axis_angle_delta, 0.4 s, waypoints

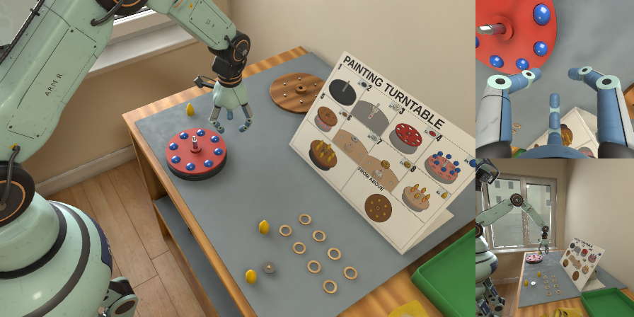R 525 147 96, 0 0 -100, 100 8 0, 47, tips 0 -31 147, 27 16 147, -28 16 146. Base. Camera 152 -520 844, 33 56 -76, 86 -52 -1

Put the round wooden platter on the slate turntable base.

position: 1.5 1.0 0.0; rotation: -0.07 -0.04 -1.00 5.8; gripper: 4.7; thumb: 0.0 0.0 0.0; index: 0.0 0.0 0.0; middle: 0.0 0.0 0.0
base: 0.0 0.0 0.0
